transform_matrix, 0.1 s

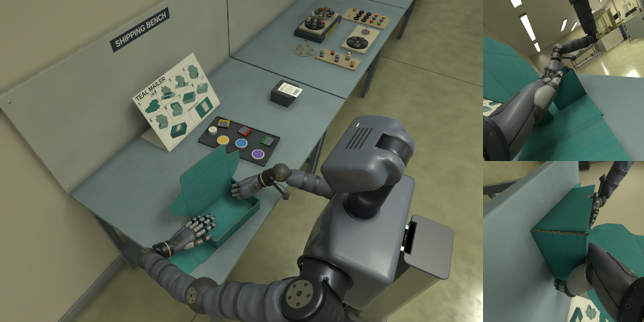R 480 -206 26, 68 -21 -70, 29 96 -1, 29, tips 15 24 124, 21 68 125, 4 68 125, -12 69 121, -28 71 110. L 499 56 6, -31 -50 -81, 26 77 -58, 29, tips 55 -103 74, 27 -141 100, 4 -153 102, -18 -145 97, -40 -122 85. Base. Camera 107 454 1152, 30 -56 -77, -88 -47 -1
right matrix: -0.671 0.286 0.684 0.480 0.192 0.958 -0.212 -0.206 -0.716 -0.011 -0.698 0.026; gripper: 0.029; thumb: 0.015 0.024 0.124; index: 0.021 0.068 0.125; middle: 0.004 0.068 0.125; ring: -0.012 0.069 0.121; little: -0.028 0.071 0.110
left matrix: -0.915 0.260 -0.308 0.499 0.388 0.773 -0.502 0.056 0.108 -0.579 -0.808 0.006; gripper: 0.029; thumb: 0.055 -0.103 0.074; index: 0.027 -0.141 0.100; middle: 0.004 -0.153 0.102; ring: -0.018 -0.145 0.097; little: -0.040 -0.122 0.085
base: 0.000 0.000 0.000

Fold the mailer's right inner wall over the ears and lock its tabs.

right matrix: -0.667 0.278 0.692 0.480 0.146 0.959 -0.245 -0.210 -0.731 -0.062 -0.680 0.016; index: 0.021 0.068 0.126; little: -0.028 0.071 0.109
left matrix: -0.916 0.261 -0.306 0.500 0.388 0.775 -0.500 0.055 0.106 -0.576 -0.810 0.004; gripper: 0.030; thumb: 0.059 -0.102 0.075; index: 0.027 -0.143 0.097; middle: 0.005 -0.153 0.103; ring: -0.017 -0.145 0.097; little: -0.040 -0.123 0.085
